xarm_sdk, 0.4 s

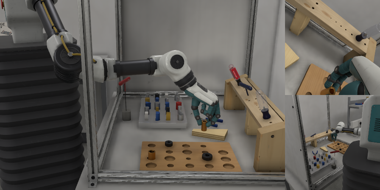R 454 -554 890, 0 0 -100, 85 -52 0, 10, tips 15 33 124, 24 57 125, 6 59 125, -10 43 56, -22 42 51. Base. Camera -103 -1399 1315, 36 88 -32, 93 -38 -1
arm.set_servo_cartesian([454.1, -554.5, 889.7, 179.9, 0.1, 58.5])
arm.set_gripper_position(85)
arm.move_thumb(14.8, 33.4, 124.2)
arm.move_index(24.1, 57.0, 125.0)
arm.move_middle(6.5, 58.9, 125.3)
arm.move_ring(-10.0, 43.2, 55.6)
arm.move_little(-21.8, 42.0, 50.5)
base.move(0.0, 0.0, 0.0)

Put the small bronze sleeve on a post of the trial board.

arm.set_servo_cartesian([470.6, -490.2, 889.3, 179.9, -0.2, 75.1])
arm.set_gripper_position(0)
arm.move_thumb(15.5, 47.4, 120.0)
arm.move_index(22.2, 51.1, 123.5)
arm.move_middle(6.1, 51.9, 122.3)
arm.move_ring(-10.1, 43.5, 55.5)
arm.move_little(-21.1, 41.3, 51.1)
base.move(0.0, 0.2, 0.0)
